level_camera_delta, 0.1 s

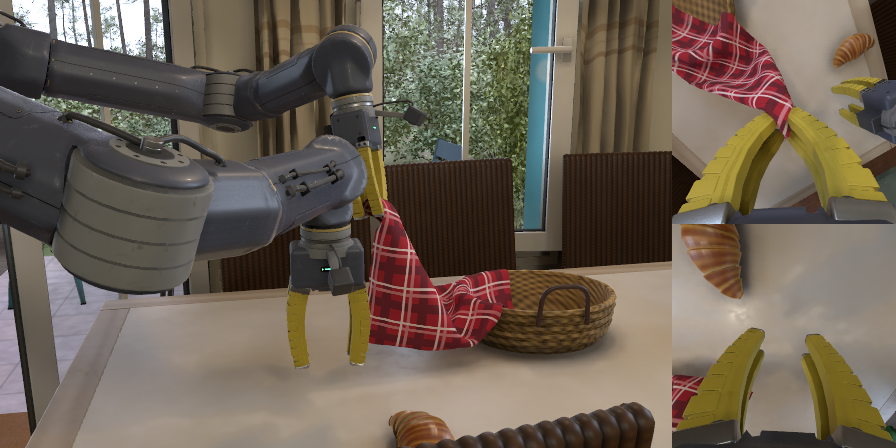R -17 364 807, 0 100 0, -100 0 -9, 51. L 48 213 981, 15 97 -19, -27 -15 -95, 0. Camera 1225, 0 22 97, 100 2 0

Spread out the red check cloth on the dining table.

R500500500500500500499 L500503498500500500499
